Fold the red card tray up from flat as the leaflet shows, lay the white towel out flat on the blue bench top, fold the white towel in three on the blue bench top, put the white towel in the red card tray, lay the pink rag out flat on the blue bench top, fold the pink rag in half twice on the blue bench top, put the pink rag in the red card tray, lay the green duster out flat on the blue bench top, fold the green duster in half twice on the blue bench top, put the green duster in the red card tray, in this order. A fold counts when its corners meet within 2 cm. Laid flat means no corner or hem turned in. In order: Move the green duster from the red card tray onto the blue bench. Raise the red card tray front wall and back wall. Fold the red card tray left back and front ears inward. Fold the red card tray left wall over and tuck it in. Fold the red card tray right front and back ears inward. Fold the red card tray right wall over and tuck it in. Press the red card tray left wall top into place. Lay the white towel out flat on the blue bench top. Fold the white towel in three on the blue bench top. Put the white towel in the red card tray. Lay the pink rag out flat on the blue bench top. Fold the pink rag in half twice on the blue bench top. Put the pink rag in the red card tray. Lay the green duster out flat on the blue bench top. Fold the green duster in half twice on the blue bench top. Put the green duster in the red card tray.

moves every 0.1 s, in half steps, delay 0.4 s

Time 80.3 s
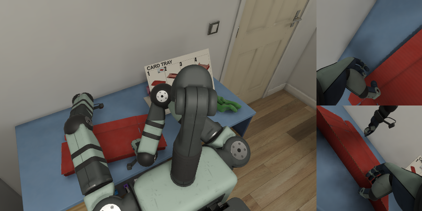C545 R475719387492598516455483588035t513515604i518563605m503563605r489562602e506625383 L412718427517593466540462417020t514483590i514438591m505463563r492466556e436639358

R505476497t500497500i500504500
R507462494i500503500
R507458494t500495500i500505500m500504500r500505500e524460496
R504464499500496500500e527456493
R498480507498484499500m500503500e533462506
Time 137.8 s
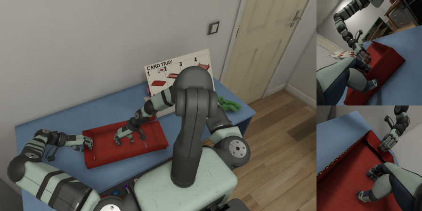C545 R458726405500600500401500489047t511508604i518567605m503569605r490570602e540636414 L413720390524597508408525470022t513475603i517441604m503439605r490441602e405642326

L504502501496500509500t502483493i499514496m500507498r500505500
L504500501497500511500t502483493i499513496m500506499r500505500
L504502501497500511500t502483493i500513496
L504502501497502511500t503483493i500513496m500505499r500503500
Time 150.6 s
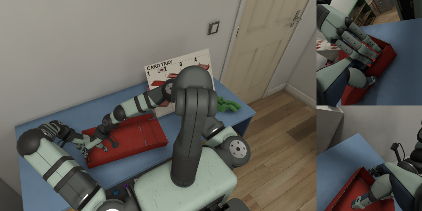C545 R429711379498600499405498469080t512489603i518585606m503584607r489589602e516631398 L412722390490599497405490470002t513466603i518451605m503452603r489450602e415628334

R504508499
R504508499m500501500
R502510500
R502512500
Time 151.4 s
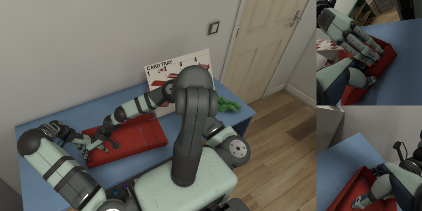C545 R429714379497600499405497469080t512489603i518590604m503591605r489590602e515633399 L412722390490599497405489469002t513466603i518451605m503452603r489450602e415628334

Rm500497501r501499500
hold
Ri500498501r500499500
Rm500496501
hold
hold
Ri499497501
Rm500496502
hold
Ri500497501m500495502
Rm500495501
hold
Rm500495501
hold
Rm500495501
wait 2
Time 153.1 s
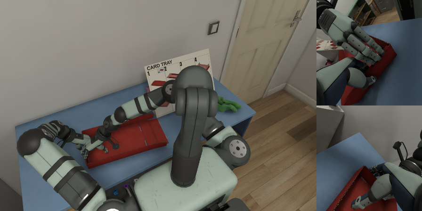C545 R429714379497600499405497469080t512489603i518589604m503590605r490590602e516634399 L412722390490599497405489469002t513466603i518451605m503452603r489450602e415628334

Rm500495501
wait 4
Rm500494501
hold
hold
hold
Ri500498500
hold
hold
Ri500497501
Ri500496501
Ri500494502
Ri500493502
Ri500492502
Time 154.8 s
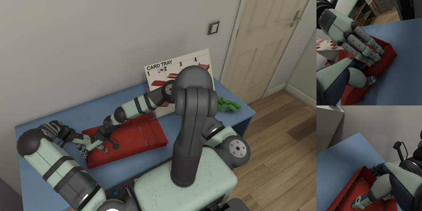C545 R429714379497600499405497469080t512489603i518588604m503589605r490590602e515634399 L412722390490599497405489470002t513466603i518451605m503452603r489450602e415628334

Ri500491502
R507502502i500490502
R507492502i500489502
R509486502i499489503m500496501 Li500505498r500501500
R511486501i499490503
R509492502i500502500m500503499
Ri500510498m500505500
Ri501512497m500504500
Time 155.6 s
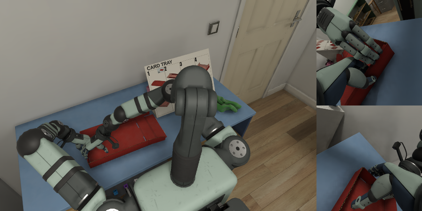C545 R429713380498600499405498469080t512489603i518579606m503585606r490590602e516632399 L412722390490599497405489469002t514466603i518451605m503453603r489450602e415628334

R502498500i500511497m500502500
hold
Ri500502499
hold
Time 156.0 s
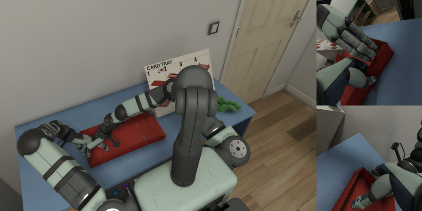C545 R430712380498600499405498469080t512489603i517584606m503589606r490590602e517631399 L412722390490599497405489469002t514466603i518451605m503453603r489451602e415628334

hold
hold
hold
hold
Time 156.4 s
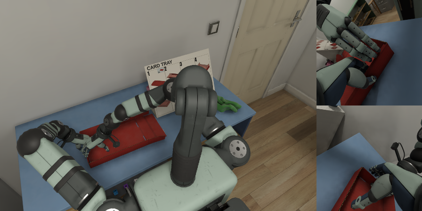C545 R430712380498600499405498469080t512489603i518588604m503589606r490590602e517631399 L412722390490599497405489469002t514466603i518451605m503453603r489451602e415628334

hold
hold
hold
hold
hold
hold
hold
hold
hold
Lt499492497i500506498r500501500
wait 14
R504494499
R504492501500498500500
R504494507500484500500
R503498514500474500500
R504502509500480500500
R503506503
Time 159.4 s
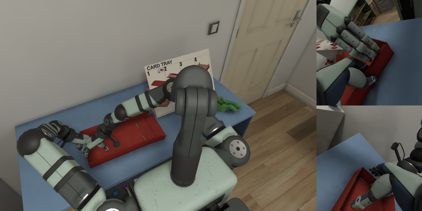C545 R431711380498600499405498469080t512489603i518589604m503589606r490590602e517631399 L412722390490599497405489469002t514466603i518451605m503453603r489452602e415628334

R502508500
R502510500
R502508500
R502506500
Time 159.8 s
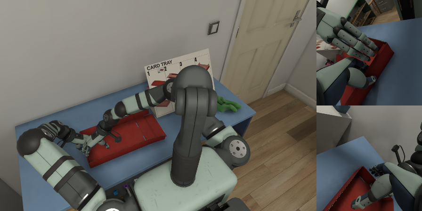C545 R431711382499600499410499456080t512489603i518589604m503589606r490590602e517632399 L412722390490599497405489469002t514466603i518451605m503453603r489452602e415628334

R504506499
R504508499
R504510499m500501499
R504512499m500501500
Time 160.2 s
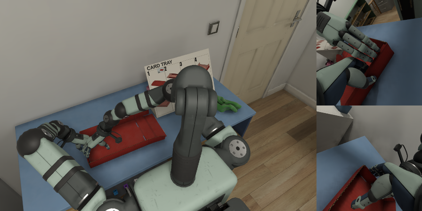C545 R431713382499600499410498456080t512489603i518589604m503589606r490590602e516633399 L412722390490599497405489469002t514466603i518451605m503453603r489452602e415628334

R504512499
hold
hold
hold
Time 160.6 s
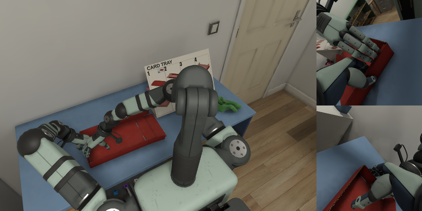C545 R431713382497600499410497456080t512489603i518589604m504589604r490590602e517634400 L412722390490599497405489469002t514466603i518451605m503453603r489452602e415628334

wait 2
Rm499501502
hold
Rm499500502
R504510499501500496500
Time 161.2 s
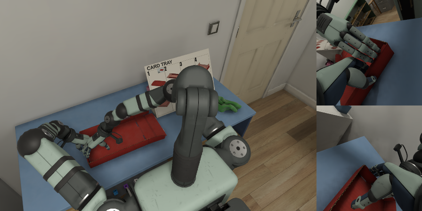C545 R431713382497600499410496456080t512489603i518589604m504590604r490590602e517634400 L412722390490599497405489469002t513466603i518451605m503453603r489452602e414628334

hold
hold
R504512501m500499501
R504514501m500498501
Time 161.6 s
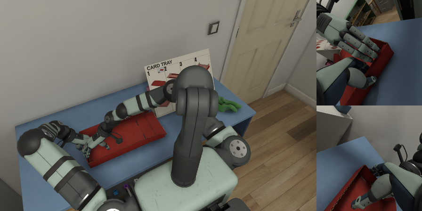C545 R431713382496600499410496456080t512489603i518589604m503591605r490590602e517634400 L412722389490599497405489469002t513467603i518451605m503453603r489452602e414628334

R504516501
hold
R506518500
R506520499
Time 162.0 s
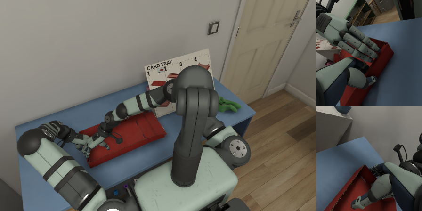C545 R431713382496600499410496456080t512489603i518589604m503591605r490590602e517634400 L412722389490599497405489469002t513467603i518451605m503453603r489452602e414628334

R506522499
R506522499m500497501
R506522500m500496502 Lt499489496r500501500
Rm500495502
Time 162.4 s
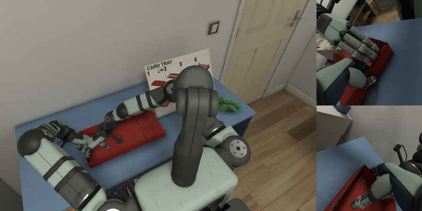C545 R430714382495600498410495456080t512489603i518589604m503591605r490590602e517634401 L412722389490599497405489469002t513467603i518451605m503453603r489452602e414628334

R508520500m499494503
Rm499493503
Rm499492503
hold
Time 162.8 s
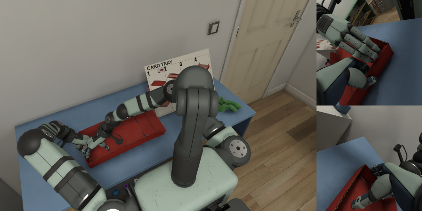C545 R430714382494600498410494456080t512489603i518589604m504593604r490590602e517635401 L412722389490599497406489469002t513468604i518452605m503454603r489453602e414628334

Rm500491503
hold
Rm500491503
Rm500491503
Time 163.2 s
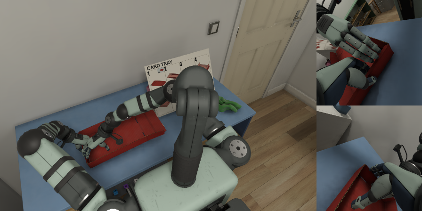C545 R430714382494600498410494456080t512489603i518589604m503593604r490590602e517635401 L412722389490599497406489469002t513468604i518452605m503454603r489453602e414628334

hold
Rm500491503
hold
Rm500492503
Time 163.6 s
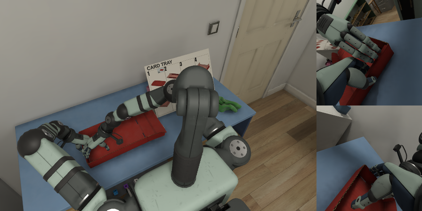C545 R430714382494600498410494456080t512489603i518589604m503591605r490590602e517635401 L412722389490599497406489469002t513467604i518452605m503454603r489453602e414628334

Rm500493503 Lm501500500r500501500
hold
Rm500494503
R508520500
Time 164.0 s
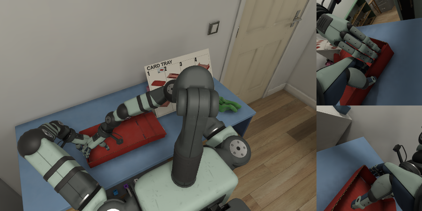C545 R430714382494600498410494456080t512489603i518589604m503589605r490590602e517635401 L412722389490599497405489469002t513467603i518451605m503453603r489453602e414628334

R509516502m500495502
R506512500
R506508499m500496501
R506506499
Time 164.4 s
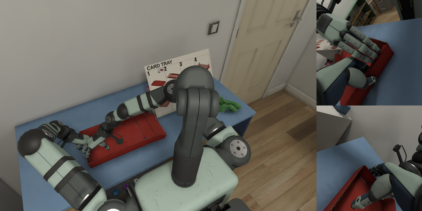C545 R430714382494600498410494456080t512489603i518589604m504588606r490590602e517634401 L412722389490599497405489469002t513467603i518451605m504453603r489454602e414628334

Rm500497501
hold
Rm500498501
hold
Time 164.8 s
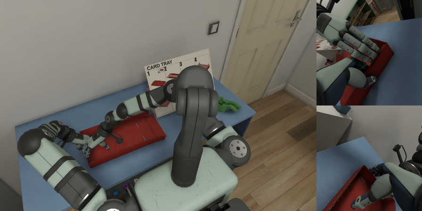C545 R430713382496600498410496456080t512489603i518589604m503588606r490590602e517634400 L412722390490599497405489469002t513466603i519451605m504452603r489454602e415628334

Rm500498500 Lt501491497m499502500r500501500
Rm500499500
L500500498t500493498i499504499m500501500
L500498498t500498500i500501500r500500499
Lt500501500i500500499m501500500r500499500
Li501500500m500499500
Rm500499500 Lm500499499r500499500
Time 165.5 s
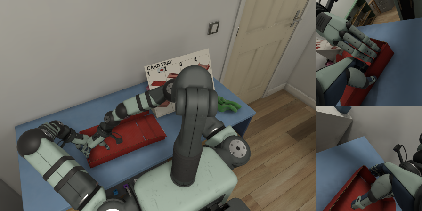C545 R431713382497600499410497456080t512489603i518589604m503589606r490590602e517633400 L412722389490599497405489469002t514466603i519451605m503452604r489454602e415628334

hold
hold
Rm500499501 Li499501499
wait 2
Rm500499501 L502498500
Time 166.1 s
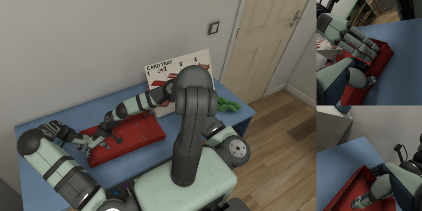C545 R431713382497600499410497456080t512489603i518589604m503589605r490590602e517633400 L412722389490599497405489469005t514467603i519448606m504450603r489453602e414628334

hold
Li500502499
Lt499500500
Rm500500501
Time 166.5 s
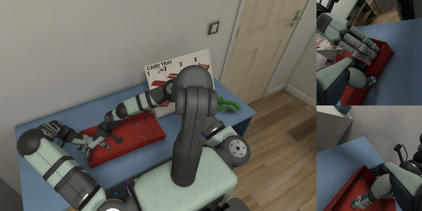C545 R431713382497600499410497456080t512489603i518589604m503589605r490590602e517633400 L412722389490599497405489469005t514467603i518448605m504450603r489453602e414628334

hold
Li500502500
hold
Li500503500
Lt500500499
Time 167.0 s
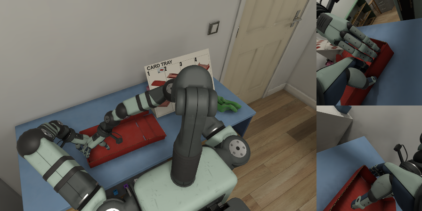C545 R431713382497600499410497456080t512489603i518589604m503590605r490590602e517633400 L412722389490599497405489469006t513468604i518448605m504450603r489453602e414628334

hold
Rm501498500
R506508499 Lm500501500
R506510500 Lm500502500
R506514500 Lt500499500
R506516499m500498501
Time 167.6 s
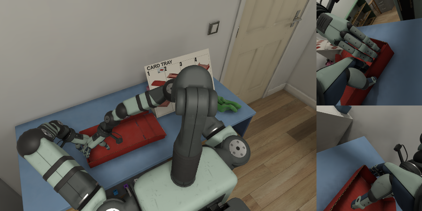C545 R431713382497600499410497456080t512489603i518589604m503590605r490590602e517633400 L412722389490599497405489469006t513468603i519449605m504450603r489453602e414628334

R506518499m500498502 Lt500498500i500502499
R506518500m500497502
R506522500
R506524500 Lt500497499
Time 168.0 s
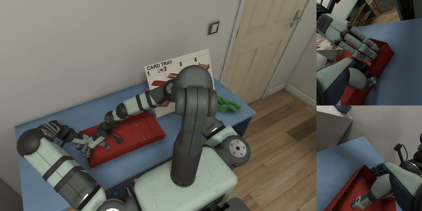C545 R431714382496600499410496456080t512489603i518589604m504591604r490590602e517634400 L412722389490599497405489469006t513469603i519449605m504451603r489453602e414628334

Rm500494503 Lt500496499
hold
Rm499491504 Lt500495499
Rm499489504 Lt500494498i500501500
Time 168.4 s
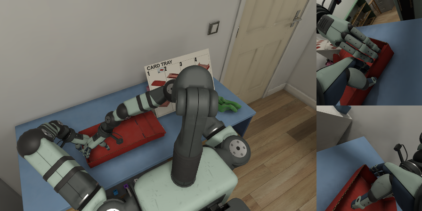C545 R430714382495600498410495456080t512489603i518589604m504593604r490590602e517635401 L412722389490599497405489469006t513470604i519450605m504452603r489453602e414628334

Rm499487504 Lt500493498
Rm499486504 Li499500500
Rm499485503 Lt500492498
Rm499485503
